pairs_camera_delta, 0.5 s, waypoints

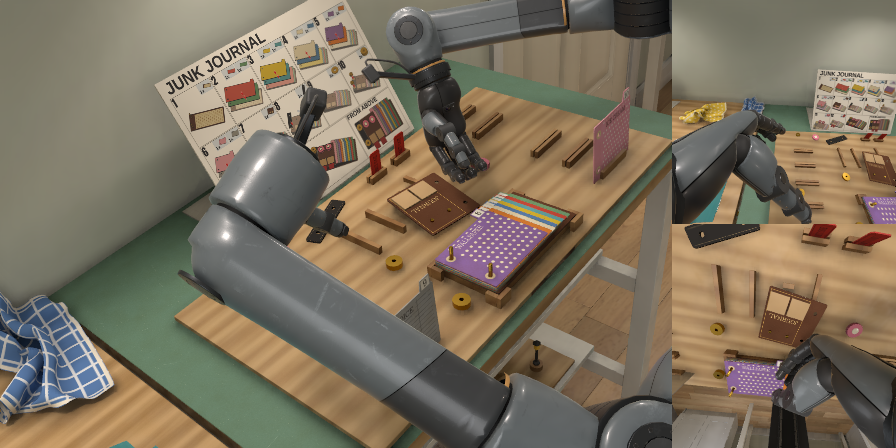R 189 -86 1159, 36 74 -57, 18 54 82, 14, tips 17 32 124, 25 62 125, 6 62 125, -14 62 121. L -52 1 824, 44 27 85, 88 6 -48, 96, tips 17 13 122, 29 -106 123, 6 -107 125, -18 -107 121. Base. Camera 1581, -14 -78 -61

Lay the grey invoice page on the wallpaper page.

R: position x=-17 y=-25 z=-46 rotation rx=+8.0 ry=-10.1 rz=+7.6 grip=+8 thumb thumb_x=+0 thumb_y=-3 thumb_z=+0 index index_x=+0 index_y=+4 index_z=+0 middle middle_x=+0 middle_y=+4 middle_z=+0 ring ring_x=+0 ring_y=+5 ring_z=+0 | L: position x=+0 y=+0 z=+0 | base forward=+0 left=+0 turn_left=+0.0
